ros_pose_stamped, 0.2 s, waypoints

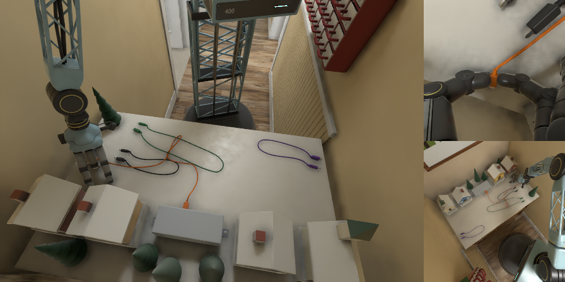R 491 -647 5, 19 -16 -97, 95 29 14, 7, tips 0 -17 157, 30 108 170, 0 14 160, -30 108 170. Base. Camera 923 -321 676, -52 15 -84, 24 97 2
pose: {position: {x: 0.4910, y: -0.6473, z: 0.0054}, orientation: {x: 0.595, y: 0.794, z: -0.008, w: 0.125}}
gripper: {position: 0.0073}
thumb: {thumb_x: 0.0000, thumb_y: -0.0169, thumb_z: 0.1566}
index: {index_x: 0.0303, index_y: 0.1079, index_z: 0.1697}
middle: {middle_x: 0.0000, middle_y: 0.0137, middle_z: 0.1598}
ring: {ring_x: -0.0303, ring_y: 0.1078, ring_z: 0.1697}
base: {forward: 0.0000, left: 0.0000, turn_left: 0.000}

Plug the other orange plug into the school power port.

pose: {position: {x: 0.4919, y: -0.6470, z: 0.0071}, orientation: {x: 0.595, y: 0.794, z: -0.007, w: 0.125}}
gripper: {position: 0.0000}
thumb: {thumb_x: 0.0000, thumb_y: -0.0111, thumb_z: 0.1537}
index: {index_x: 0.0303, index_y: 0.1001, index_z: 0.1741}
middle: {middle_x: 0.0000, middle_y: 0.0034, middle_z: 0.1541}
ring: {ring_x: -0.0303, ring_y: 0.1001, ring_z: 0.1741}
base: {forward: 0.0001, left: 0.0000, turn_left: 0.000}
